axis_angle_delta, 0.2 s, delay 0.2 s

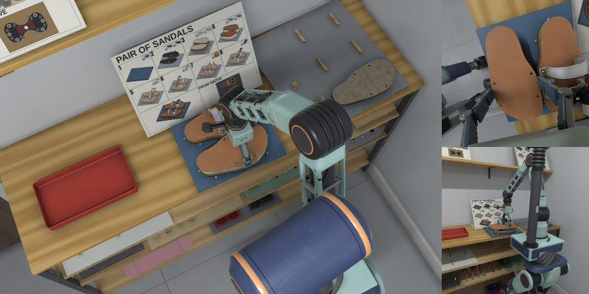R 409 37 70, 0 0 -100, 100 -4 0, 109. Base. Camera -124 277 1428, 38 -13 -92, -44 -90 -5

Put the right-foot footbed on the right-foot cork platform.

position: -0.1 -0.2 -0.1; rotation: 0.07 -0.97 -0.21 0.1; gripper: 10.1
base: 0.0 0.0 0.0
